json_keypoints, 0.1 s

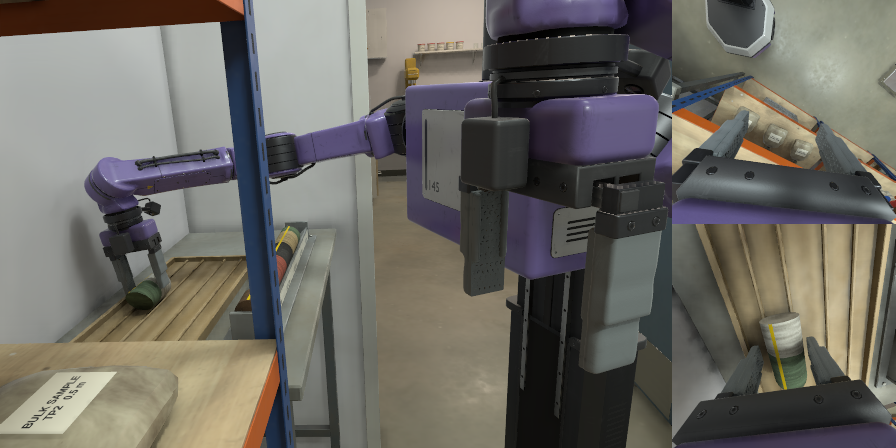R 609 -352 52, -14 6 -99, -90 40 15, 62. L 329 401 270, 0 0 -100, 0 100 0, 94. Base. Camera 527 618 403, -30 -91 -27, -94 33 -5
{"right": {"points": [626.2, -359.7, 170.5, 646.1, -368.8, 45.6, 572.3, -336.1, 58.2]}, "left": {"points": [329.1, 400.6, 390.1, 329.1, 457.7, 270.1, 329.1, 343.7, 270.1]}, "base": [0.0, 0.0, 0.000]}

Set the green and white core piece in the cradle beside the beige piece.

{"right": {"points": [626.0, -359.3, 168.8, 645.8, -368.5, 43.9, 572.0, -335.7, 56.5]}, "left": {"points": [329.2, 400.5, 390.1, 329.2, 457.6, 270.1, 329.2, 343.6, 270.1]}, "base": [-0.1, 0.0, 0.000]}
